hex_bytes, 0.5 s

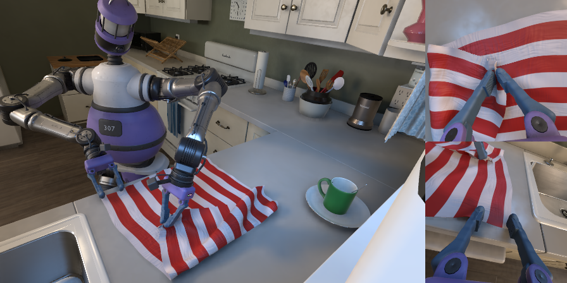R -297 538 597, 56 47 -68, -77 0 -63, 45. L -92 528 470, -26 91 -31, -77 0 64, 2. Camera 1471, 3 49 87, 100 -7 0

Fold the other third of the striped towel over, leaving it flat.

8008008008008008008B984882678C800800800FFF
